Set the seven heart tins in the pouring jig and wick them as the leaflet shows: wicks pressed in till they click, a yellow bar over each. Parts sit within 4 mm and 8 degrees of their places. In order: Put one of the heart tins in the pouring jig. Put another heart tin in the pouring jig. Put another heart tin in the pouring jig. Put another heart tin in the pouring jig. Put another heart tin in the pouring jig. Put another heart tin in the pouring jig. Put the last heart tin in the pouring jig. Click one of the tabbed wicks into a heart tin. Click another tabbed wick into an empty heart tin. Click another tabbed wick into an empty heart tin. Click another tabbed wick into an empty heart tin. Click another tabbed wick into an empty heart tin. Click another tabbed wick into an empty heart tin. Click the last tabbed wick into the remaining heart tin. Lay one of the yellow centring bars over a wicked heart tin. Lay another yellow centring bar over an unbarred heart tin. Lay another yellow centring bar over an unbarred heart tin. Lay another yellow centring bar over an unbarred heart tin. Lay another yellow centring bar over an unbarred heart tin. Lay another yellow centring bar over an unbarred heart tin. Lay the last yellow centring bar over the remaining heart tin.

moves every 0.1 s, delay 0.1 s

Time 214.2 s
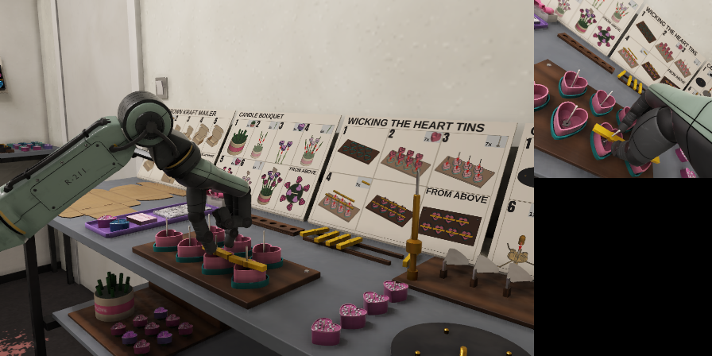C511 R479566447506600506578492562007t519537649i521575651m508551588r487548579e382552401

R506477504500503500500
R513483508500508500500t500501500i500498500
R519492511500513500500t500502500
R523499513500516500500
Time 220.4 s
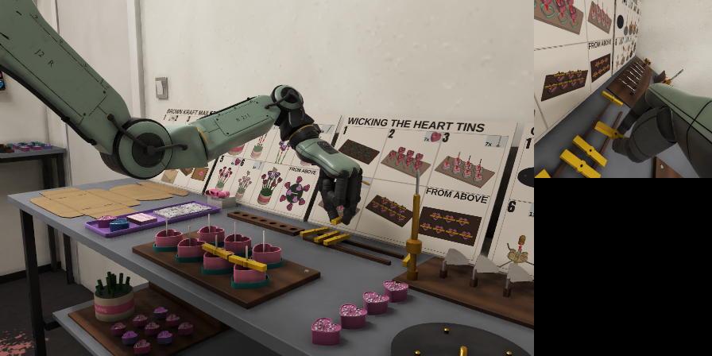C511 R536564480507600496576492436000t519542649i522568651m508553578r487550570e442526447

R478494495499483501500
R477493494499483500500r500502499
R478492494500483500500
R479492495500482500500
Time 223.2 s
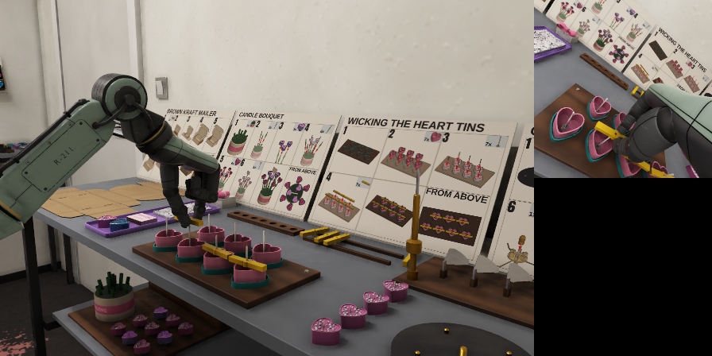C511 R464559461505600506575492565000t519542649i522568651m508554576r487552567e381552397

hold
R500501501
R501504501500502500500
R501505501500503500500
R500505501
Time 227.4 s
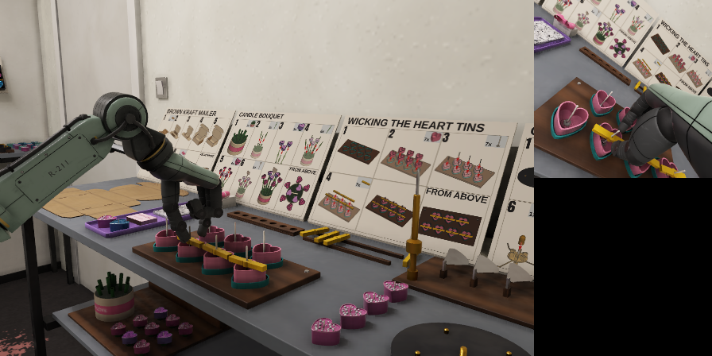C511 R465565462506600506577492563007t519537649i521576650m508552588r487549580e377552395

R508481503500505500500
R517487506500510500500t500502500i500499500
R525494508500514500500t500504499i500497499
R530499510500516500500t501507498i501494498m500500497r500500497
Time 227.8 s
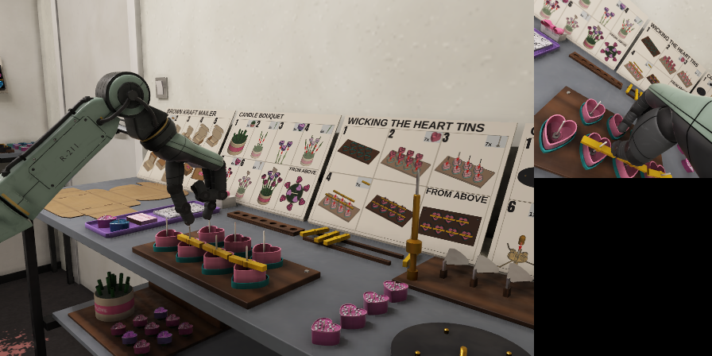C511 R468557463506600506582491557007t519537649i521575650m508552589r487549580e384553399

R530501511500517500500t500501500i499500500m500500501r500499500
R528500511500518500500t500502500i500499500m499500500r500500499
R528500511500518499500t500505499i500496499m500500497r500500498
R530499511499517499500t500498500i500500501m500500501r500500501
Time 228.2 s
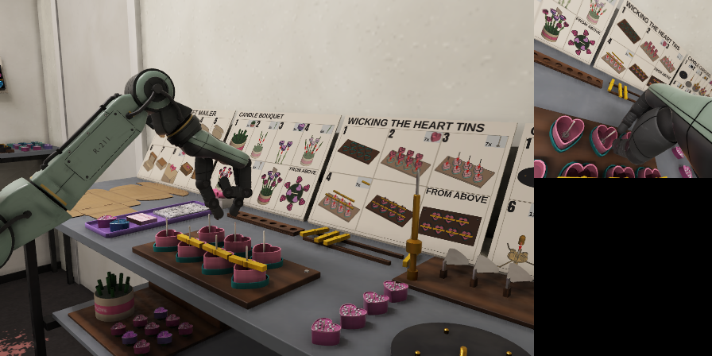C511 R481557467507600504594492534002t519541648i521573650m508552589r487548579e395552408

R532500511499517500500
R533501510500518500500t500495501m500500503
R531500510500518499500i500501500
R530498511500517499500
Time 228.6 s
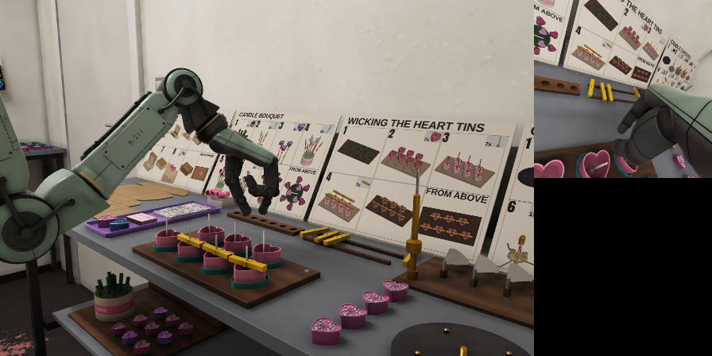C511 R495557471507600501599493508004t519540648i521573651m508552590r487548580e407550418

R528500510500517499500
R527503509500518499500
R528504511500518499500
R529503513500517499500
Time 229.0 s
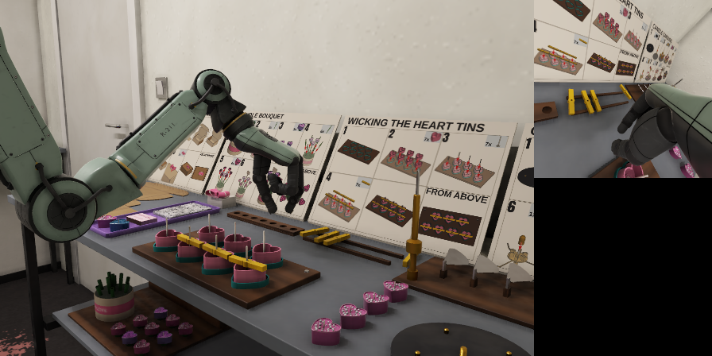C511 R508558475508600499598492480004t520539648i521573650m508552590r487548580e417545428

R530505513500517500500
R531507512500517500500
R530508512500517499500
R528509513500517499500
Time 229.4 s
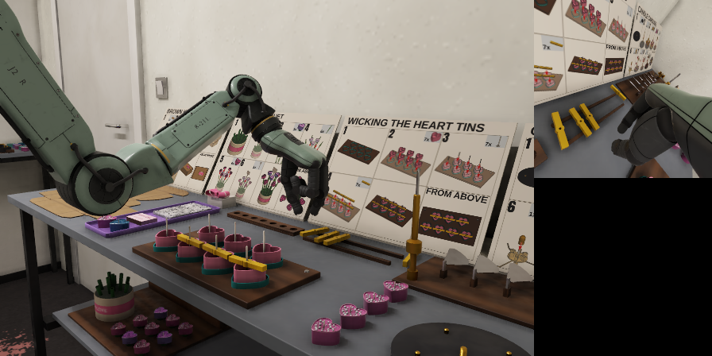C511 R521560480507600497589492455004t520539648i521573650m508552590r487548580e429537439

R526509512500517499500
R523508509500516499500
R518509506500512500500
R513511504500508500500
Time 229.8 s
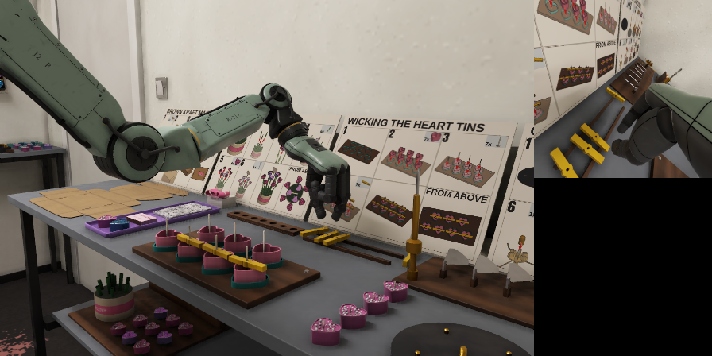C511 R532564485507600495574492434004t520539648i521573650m508552590r487548580e440526449

R508514502500505499500
R503515501
R501514500
R500511500
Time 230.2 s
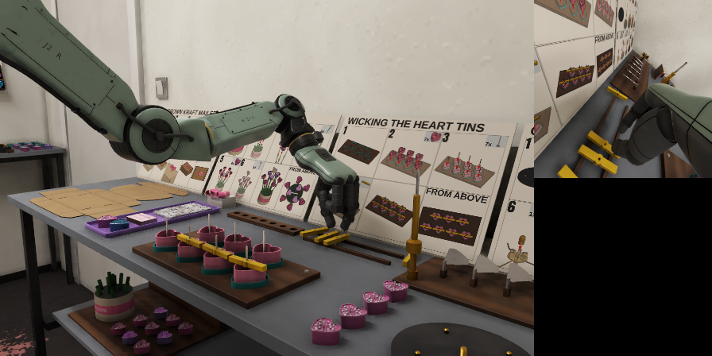C511 R536570486507600494568491427004t520539648i521573650m508552590r487548580e445520452

R500506500
R499502500
hold
hold
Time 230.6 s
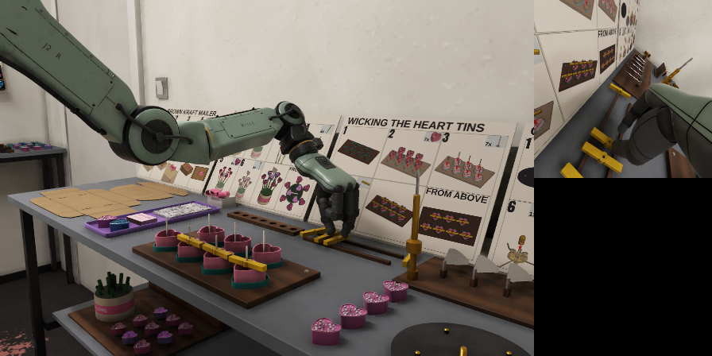C511 R536573486507600494568491428004t520539648i521573650m508552590r487548580e445521452

R500500500
R499502500500502500500
R498504501500505500500
R499505502500504500500
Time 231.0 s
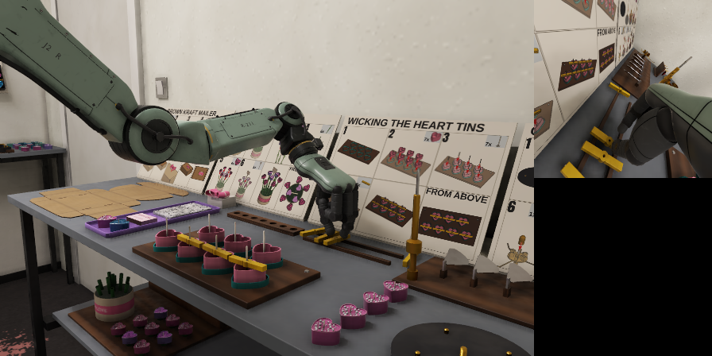C511 R536574486507600494567491426004t520539648i521573650m508552590r487548580e445521452

R500504502500502500500
R500503502
R499502501
R498502501
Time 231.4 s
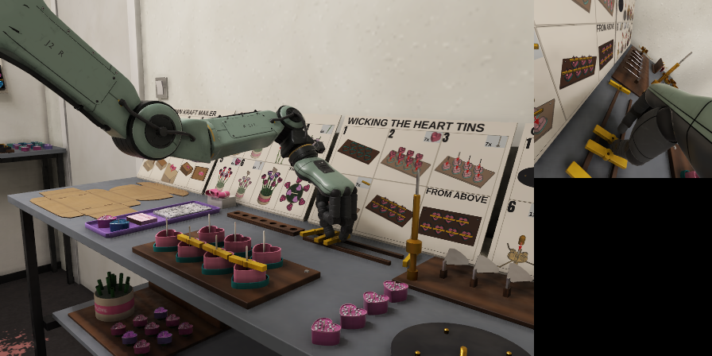C511 R536576487507600494564491424004t520539648i521573650m508552590r487548580e446519454

R499503501
R499503501
R499502500
R499502500
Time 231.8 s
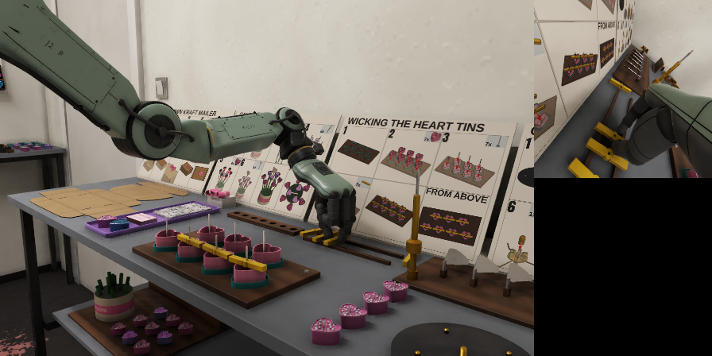C511 R535577487507600494564491424004t520539648i521573650m508552590r487548580e445519454

R500502501
hold
hold
hold
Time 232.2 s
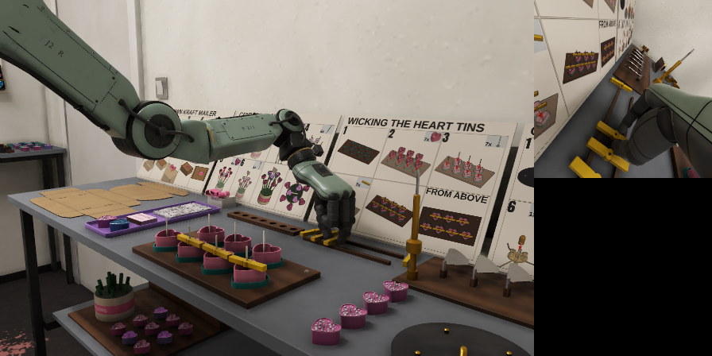C511 R535577488507600494565491424004t520539648i521573650m508552590r487548580e445519454

R500500500t500502500i500497500
Rt500505500i500495500
hold
Rt500504500i501495500
Rt500502499i500496499m500500499
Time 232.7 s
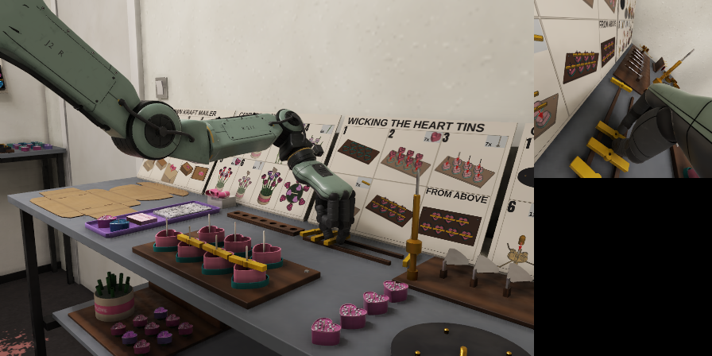C511 R535578488507600494565491424001t520542649i521570651m508552590r487548580e445519454

Rt500506498i501493497m500500496r500501497
Rt501508497i502491496r500500496
R499497499t501509497i501492497m500500496
R499492499t501510498i501491498m500500496r500500497
